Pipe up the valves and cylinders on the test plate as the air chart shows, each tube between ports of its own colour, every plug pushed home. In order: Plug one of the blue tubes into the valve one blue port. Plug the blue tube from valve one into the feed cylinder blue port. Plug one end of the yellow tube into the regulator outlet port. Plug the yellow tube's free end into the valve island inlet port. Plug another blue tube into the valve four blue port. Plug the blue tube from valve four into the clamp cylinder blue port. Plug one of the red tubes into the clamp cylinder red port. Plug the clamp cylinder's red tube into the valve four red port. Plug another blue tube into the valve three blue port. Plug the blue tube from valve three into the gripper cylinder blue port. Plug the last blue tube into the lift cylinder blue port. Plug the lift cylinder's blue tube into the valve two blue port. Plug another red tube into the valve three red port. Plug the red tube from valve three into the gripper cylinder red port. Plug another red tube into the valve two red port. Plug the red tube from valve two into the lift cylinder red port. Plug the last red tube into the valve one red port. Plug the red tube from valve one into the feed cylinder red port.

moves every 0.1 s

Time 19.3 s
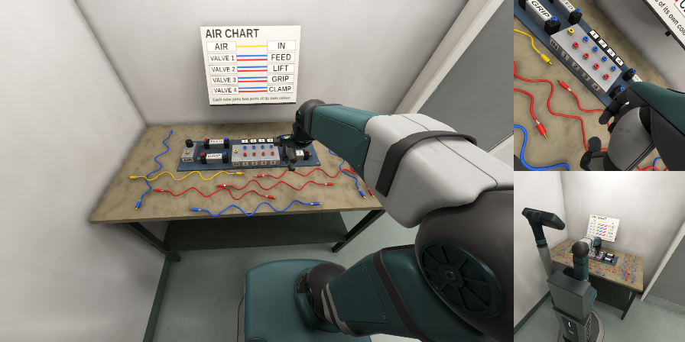C549 R533614353502596471491529595013t517527606i517567608m506544574e547532256 E499549

hold
hold
hold
hold
R490502497502500501500
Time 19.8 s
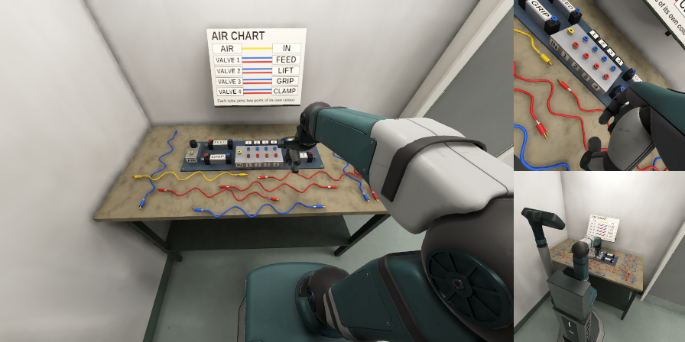C548 R535614353502596471492529595013t517527606i517567608m506544574e548532256 E500549

R478505494504500503500
R465509491506500505500
R457511489506499507500
R450513487507499508500
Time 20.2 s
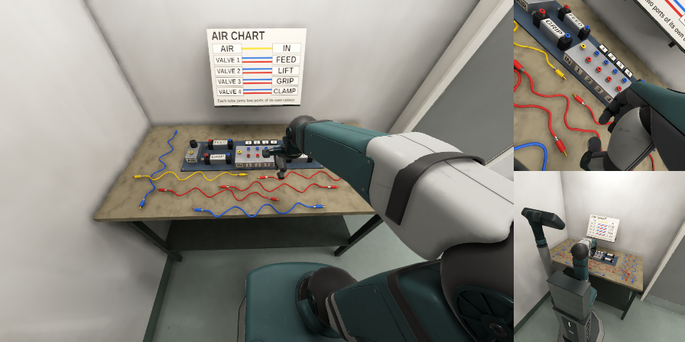C548 R521618350495598479490521597013t517527606i517567608m506544574e549532252 E500549

R446513486507499510500
R445513486507499511500
R444514486506499512500
R444515485505499513500
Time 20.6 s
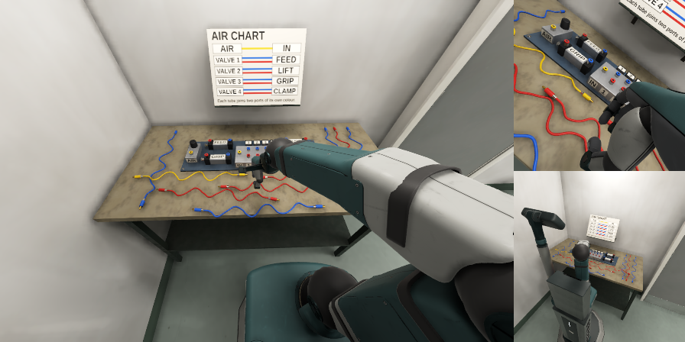C548 R502622346483598486486511598013t517527606i517567608m506544574e552532251 E500549

R444516485504499514500
R445516485503499514500
R445517485502499515500
R446518485501499515500
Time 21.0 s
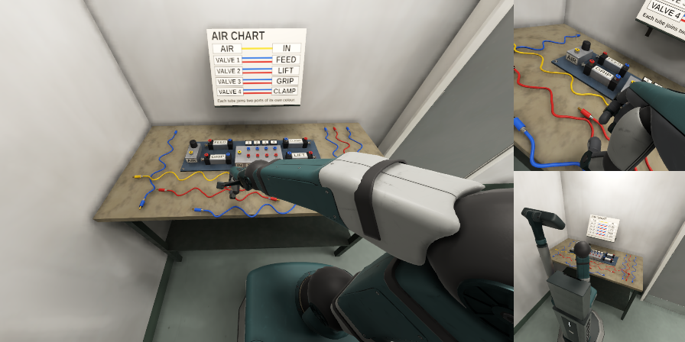C548 R477630340463593491483503599013t517527606i517567608m506544574e550532258 E500549

R447520486500500515500
R449522486499500514500
R452523487499499514500
R458524489499499512500
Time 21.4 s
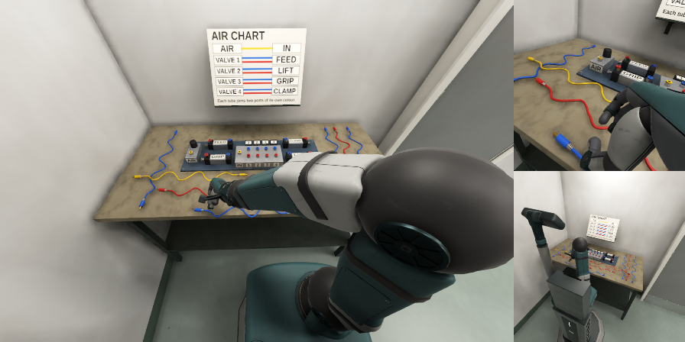C548 R457638335447584489482501598013t517527606i517567608m506544574e540532269 E500549

R467525491499499509500
R477523493499499506500
R486520496499500504500
R493512497500500502500
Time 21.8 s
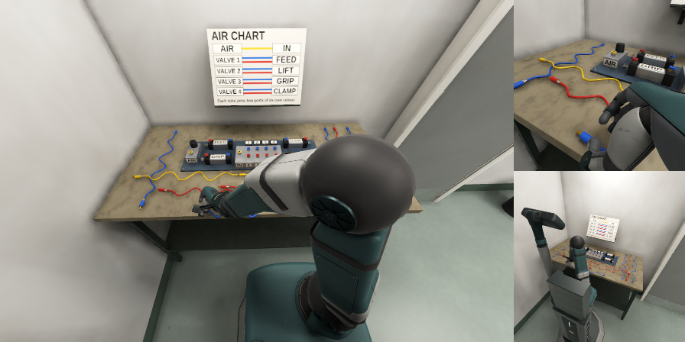C548 R449646333442580488481501598013t517527606i517567608m506544574e528535277 E500549

hold
hold
hold
R498508502500500500500
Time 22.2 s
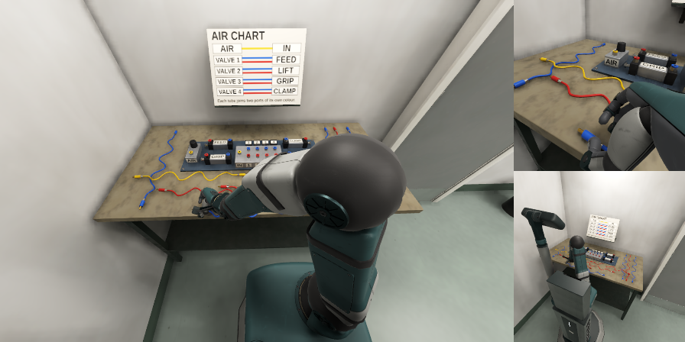C548 R448647333441580488481501598013t517527606i517567608m506544574e527536278 E500549

R495515503
R494519503
R495517502
R497514501500500500500
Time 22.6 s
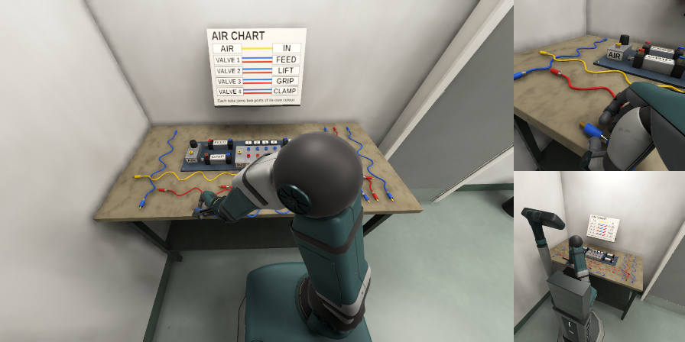C548 R446655334441580488481501598013t517527606i517567608m506544574e521539283 E500549

R498511501
R499506500
hold
hold
Rt500505500i500495500
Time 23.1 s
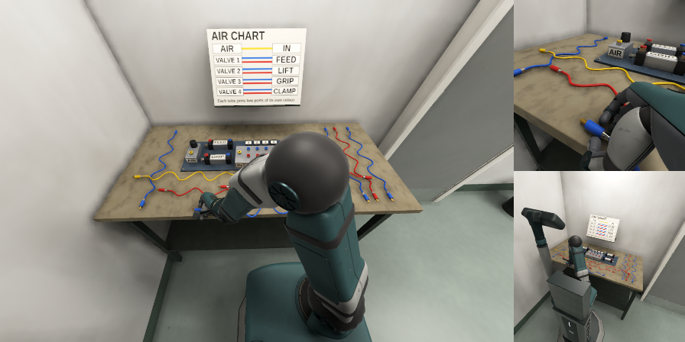C548 R446656334441580488481501598013t517527606i517566607m506544574e519540285 E500549

hold
hold
Ri500495500
Rt500502500
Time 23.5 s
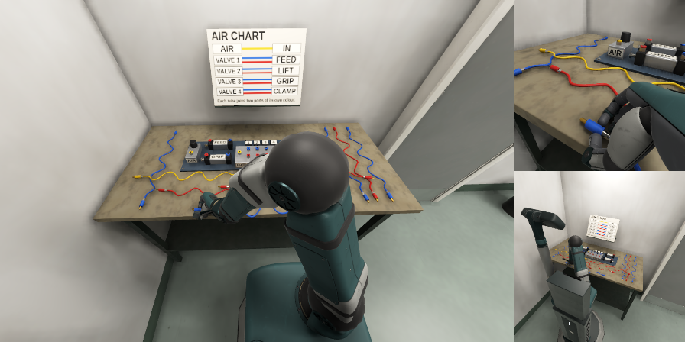C548 R446657334441580488481501598005t518532606i518561607m506543574e519540285 E500549

Rt500498500i501496500
Rt500498500i500500501
Rt500507496i501493496m500500498
Rt502516492i503486491m500500497
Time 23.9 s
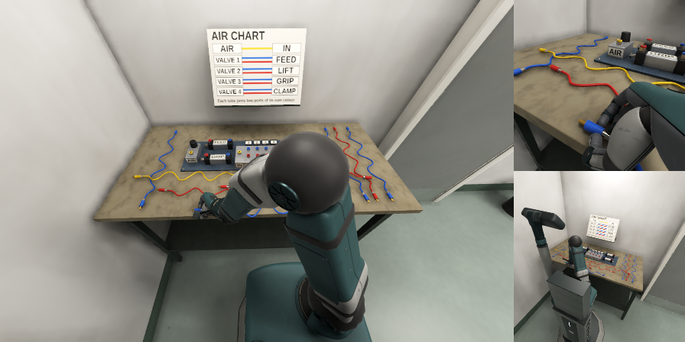C548 R446657334441580487481501598003t518533605i519558607m506544573e519540285 E500549

Rt502522488i504481487m500500497
Rt502518491i503484490m500500497
Rt502514493i503486492m500500497
Rt502513494i503487493m500500497
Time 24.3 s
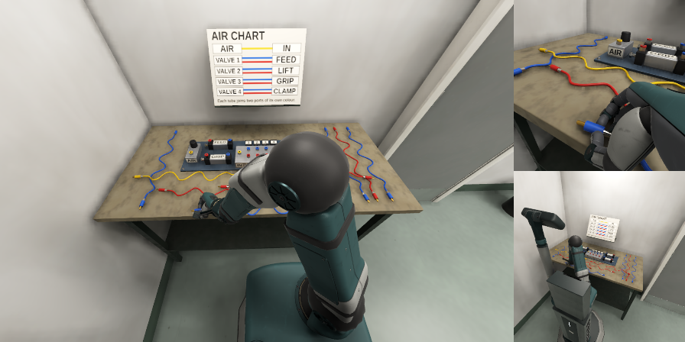C548 R446657334441580487481501598001t517535605i519558607m506544569e519540285 E500549

Rt502513494i502486492m500500497
Rt502516492i503484490m500500497
Rt503518490i504482488m500500497
R499497500t503517490i503482488m500500497
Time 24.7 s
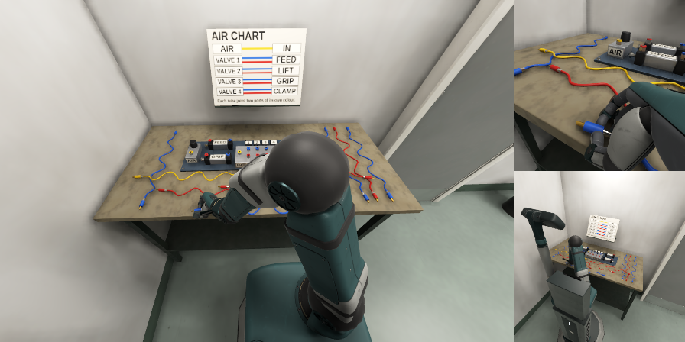C548 R446657334441580487481501598001t517535605i519558608m506544566e519540285 E500549

R499490500t503518490m500500497
R499481500t503517490m500501498
R500476499t502513493i503486491m500501498
R500476500t502509495i502489494m500501498
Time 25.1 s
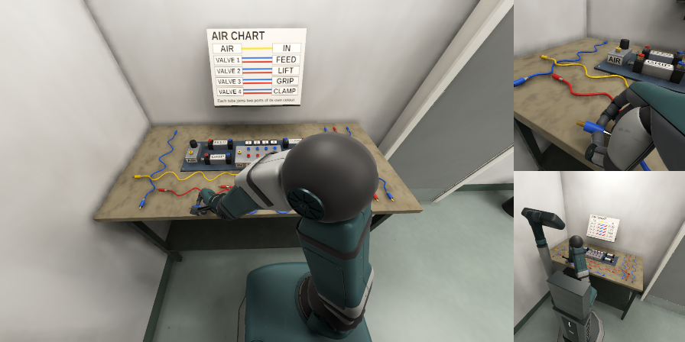C548 R446649334441580487481501598001t517535605i518557608m506545563e523537281 E500549

R500480500i502490494
R500486500
R500493500500500500500
hold
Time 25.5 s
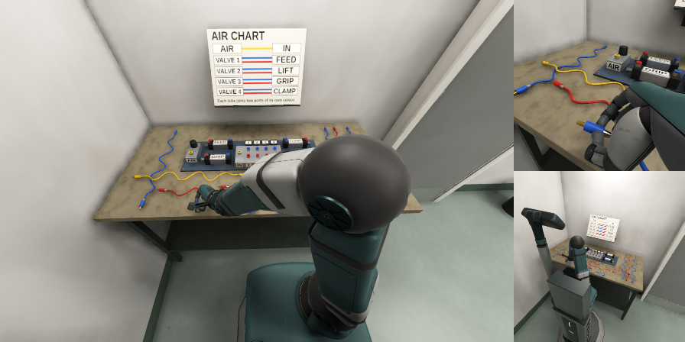C548 R446644334441580487481501598001t517535605i518557608m506545562e528535277 E500549

hold
R502489504502499498500
R506479511506497496500
R514473523512493491500t501510495i502489493m500500501
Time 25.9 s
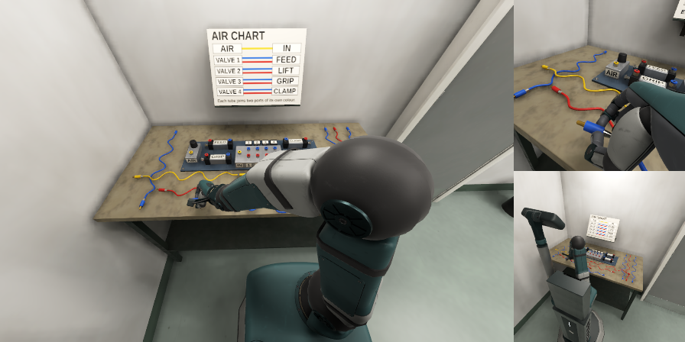C548 R447640336443582489479498598001t517535605i518557608m506545562e531534276 E500549

R522474534518490486500t501509496i502490494
R526477543522488482500
R529481547523487480500t502511495i503488493
R530484549523487478500t502514493i503486491
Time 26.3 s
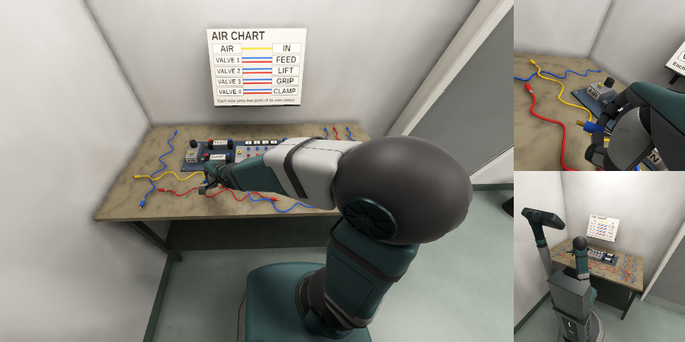C548 R457631352464593506461478589001t517535605i519557608m506545562e536533274 E500549

R530487549523486477500t502516491i503484489
R531489549522486476500t503518490i503482488
R531491550521486475500t504520488i504480486
R531493550521486474500t504521487i504480485
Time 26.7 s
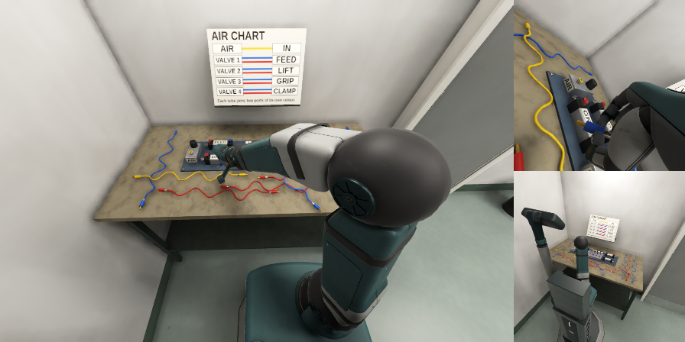C548 R471626376495594535433471568001t516535605i518557608m506545562e536534278 E500549

R531495550520486474500
R532497550519487474500
R532499550517488474500
R530502548515490476500
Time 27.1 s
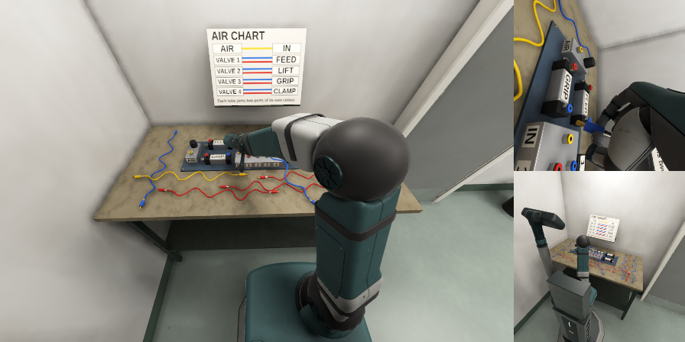C548 R484624397519579558414485548001t516535605i519557608m506545562e534537287 E500549

R528505545513491479500
R524509539510494483500
R519511532507496488500
R514512525504499493500
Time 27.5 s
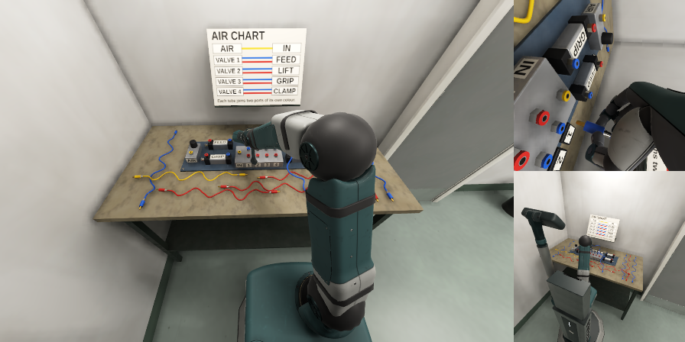C548 R493628412529566569408499540001t516535605i519557608m506545563e533541297 E500549

R510511518503500497500t504519488i504481486
R506507510t503515491i503484489m500500499
Rt502511494i502488492m500501498
R501500500500500500500t502509496i502490494m500500499
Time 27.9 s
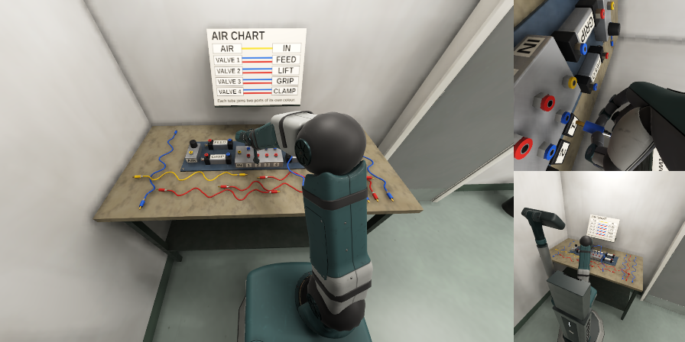C548 R495630416531564570409500541001t517535606i521557608m506546561e532543302 E500549

hold
Rm500500501
hold
hold
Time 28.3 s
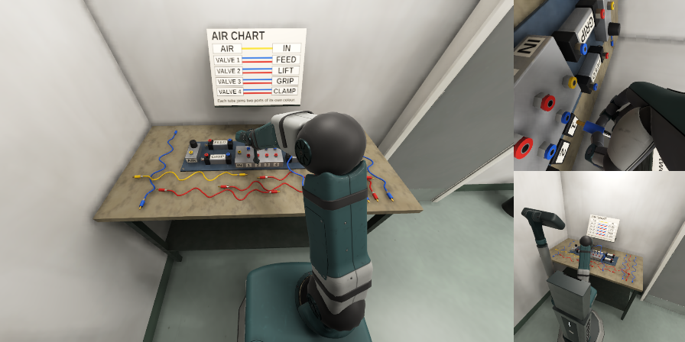C548 R495630416531564570409500541001t517535606i519557608m506546562e532543302 E500549

hold
hold
hold
hold
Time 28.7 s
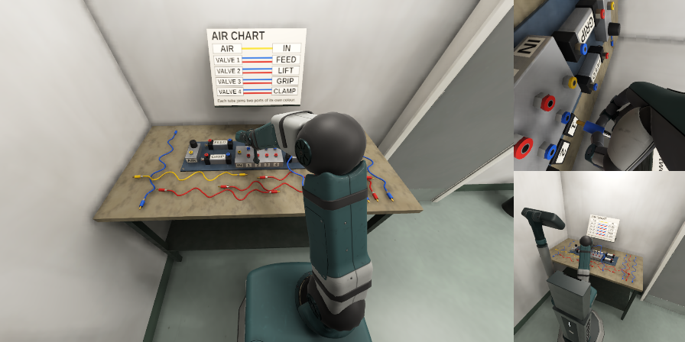C548 R495630416531564570409500541002t517535606i519557608m506546562e532543302 E500549

hold
hold
R500505500
R499510501
R499512501
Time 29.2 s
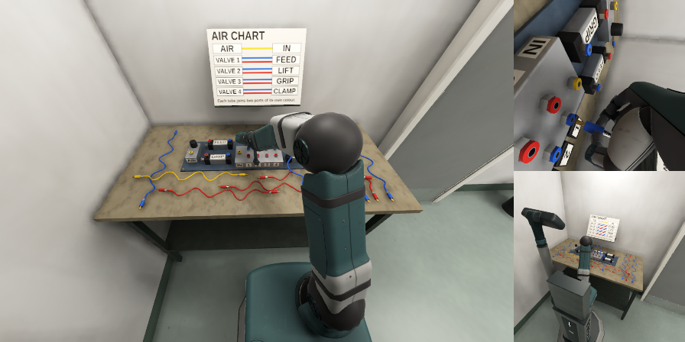C548 R495633416531565570409500540002t517535606i519557608m506546562e532544303 E500549

R500509500
R500505499
R500502499
R499502497t502511494i502489493
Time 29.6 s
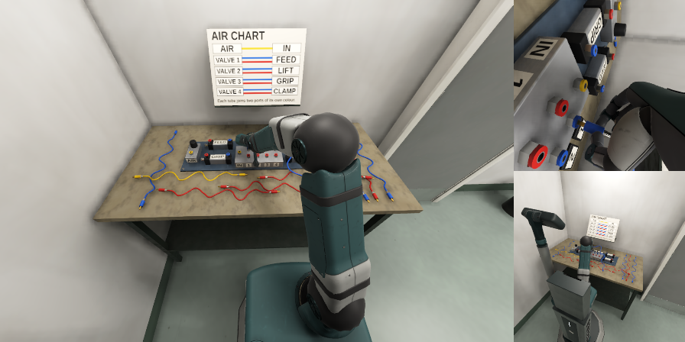C548 R495635416531564570409500540002t517535606i519557608m506546562e531545304 E500549

R499503495500499499500t502509495i502490494
R499503496t502511495i502489494
Rt502513494i501486492m500499501
Rt502515492i501484489
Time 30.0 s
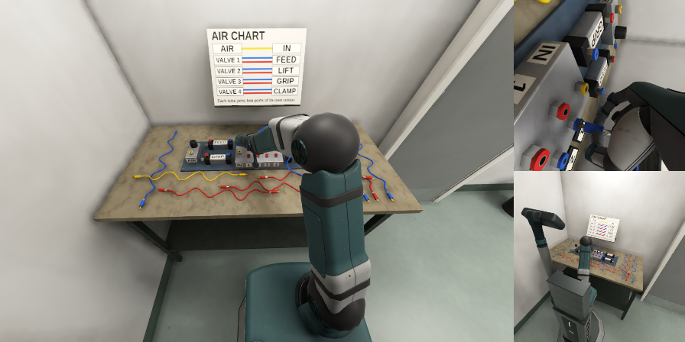C548 R494635415530564571408500540001t517535605i522558609m506545562e531544303 E500549

Rt503517491i501482487
Rt504518489i502480485
Rt504520487i504479483
Rt505520487i505479484
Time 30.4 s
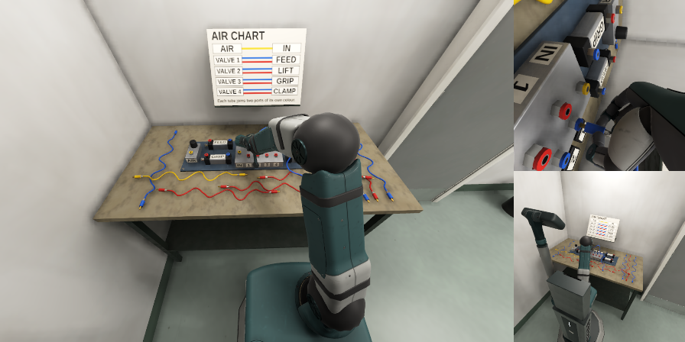C548 R494635415530564570408500540001t516536605i518558608m506545563e531544303 E500549

hold
hold
R500501499
hold
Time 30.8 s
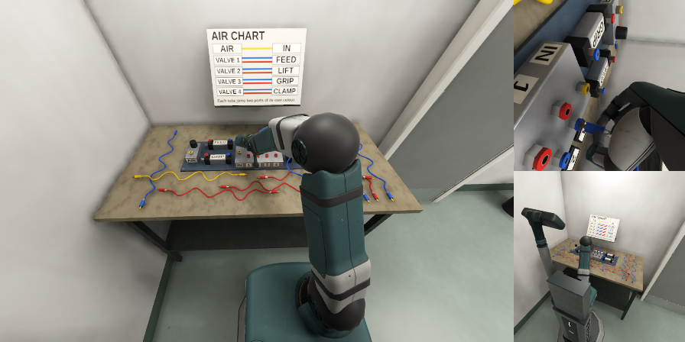C548 R494635414530564570408500540001t516536605i518558609m506545563e531544303 E500549

hold
hold
hold
R500506499
R501510499
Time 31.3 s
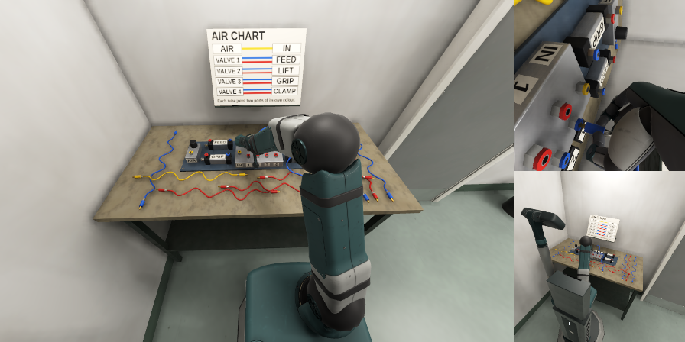C548 R494635414530564571408500539001t516536605i518558609m506545563e531545304 E500549

R501513498
R502514498
R503513498
hold
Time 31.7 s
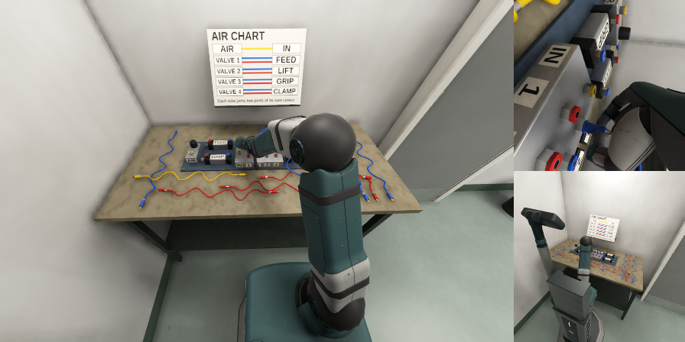C548 R494638414530564571408499540001t516536605i518558608m506545563e530545305 E500549

R502508499
hold
hold
R501503499
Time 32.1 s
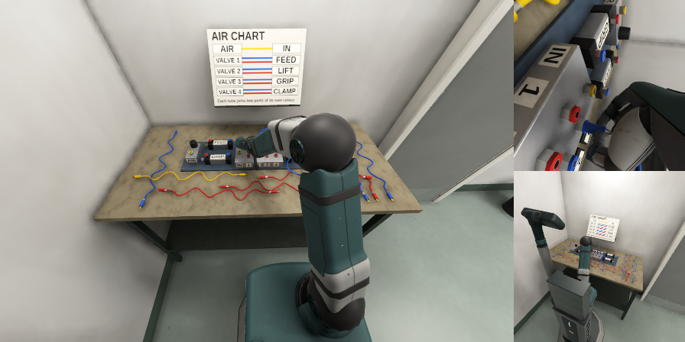C548 R494638414530564571408499540001t516536605i518558608m506545563e530545305 E500549

R501498499
R501497499
R501497499500500500500
hold
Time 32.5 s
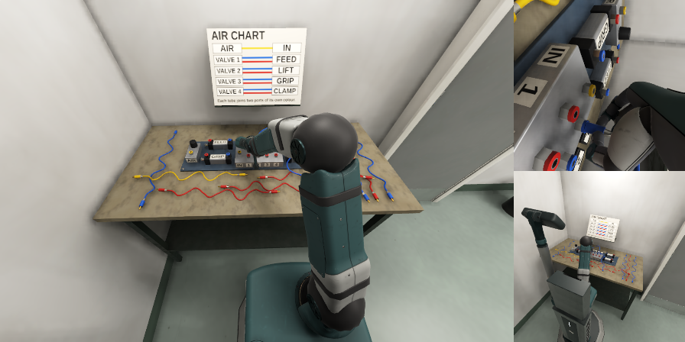C549 R494637414530564570408500540001t517536605i518558609m506545563e531545304 E500549

hold
R500498499t501511494i502488493
Rt499500500i500499500
R501498499t500498500i500502500
